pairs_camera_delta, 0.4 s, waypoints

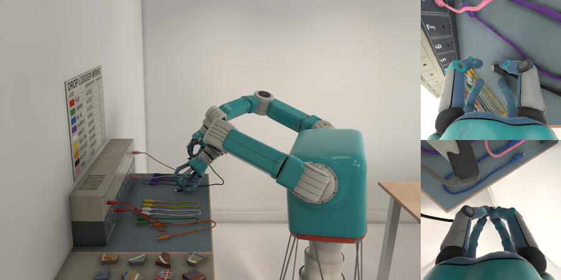R -80 66 1710, -49 77 42, -32 -60 73, 5, tips 0 -11 123, 3 0 118, 0 7 120, -20 0 125. L -117 174 1544, -70 71 -8, 16 27 95, 42, tips 0 28 123, 28 0 123, 0 -27 123, -28 0 123. Base. Camera 650, 2 -96 -29

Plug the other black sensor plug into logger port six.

R: position x=+0 y=+0 z=+1 grip=-5 thumb thumb_x=+0 thumb_y=+13 thumb_z=-8 index index_x=-9 index_y=+0 index_z=-6 middle middle_x=+0 middle_y=-13 middle_z=-8 ring ring_x=+27 ring_y=+0 ring_z=-15 | L: position x=-1 y=+11 z=+3 rotation rx=+0.1 ry=+0.1 rz=+0.1 thumb thumb_x=+0 thumb_y=+2 thumb_z=+1 index index_x=+0 index_y=+0 index_z=+0 middle middle_x=+0 middle_y=+0 middle_z=+0 ring ring_x=-1 ring_y=+0 ring_z=+1 | base forward=+0 left=+0 turn_left=+0.0
